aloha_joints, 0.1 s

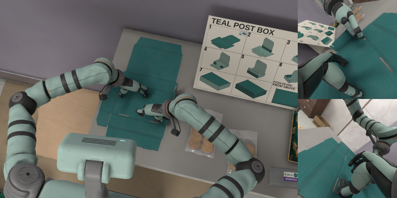R joints 69 53 -46 110 111 -68 -6, 494 -43 27, 1 17 -99, 8 98 17, 26, tips 14 13 90, 13 66 92, 5 37 62. L joints 81 46 -55 91 107 -71 0, 576 39 13, 1 -2 -100, -26 96 -2, 75, tips 13 5 104, 18 -83 105, 3 -84 105. Torso joints 122. Base. Camera -71 -190 1413, 42 11 -90, 24 -97 0
[1.408, 0.810, -0.958, 1.594, 1.864, -1.239, 0.005, 0.93, 0.013, 0.005, 0.104, 0.018, -0.083, 0.105, 0.003, -0.084, 0.105, 1.210, 0.930, -0.811, 1.917, 1.935, -1.183, -0.100, 0.32, 0.014, 0.013, 0.090, 0.013, 0.066, 0.092, 0.005, 0.037, 0.062, 0.122, 0.000, 0.000, 0.000]

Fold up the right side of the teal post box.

[1.400, 0.797, -0.970, 1.575, 1.861, -1.243, -0.008, 0.90, 0.013, 0.001, 0.105, 0.018, -0.084, 0.106, 0.005, -0.086, 0.106, 1.225, 0.914, -0.805, 1.850, 1.968, -1.201, -0.148, 0.32, 0.014, 0.013, 0.091, 0.013, 0.066, 0.092, 0.005, 0.037, 0.062, 0.121, 0.000, 0.000, 0.000]
